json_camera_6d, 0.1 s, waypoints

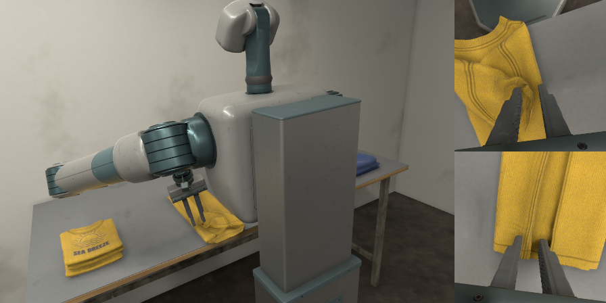R -169 166 1437, 23 88 41, -85 39 -36, 26. L -108 252 1156, 23 88 42, -90 35 -24, 26. Base. Camera 665, -8 -94 -34
{"right": {"position": [-0.169, 0.166, 1.437], "rotation": [0.480, 0.265, -0.836, -0.847, 0.390, -0.363], "gripper": 0.026}, "left": {"position": [-0.108, 0.252, 1.156], "rotation": [0.358, 0.321, -0.877, -0.905, 0.352, -0.241], "gripper": 0.026}, "base": [0.000, 0.000, 0.000]}

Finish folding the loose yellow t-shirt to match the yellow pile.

{"right": {"position": [-0.179, 0.145, 1.424], "rotation": [0.480, 0.265, -0.836, -0.854, 0.358, -0.377], "gripper": 0.032}, "left": {"position": [-0.118, 0.231, 1.143], "rotation": [0.356, 0.316, -0.879, -0.913, 0.317, -0.256], "gripper": 0.032}, "base": [0.000, 0.000, 0.000]}
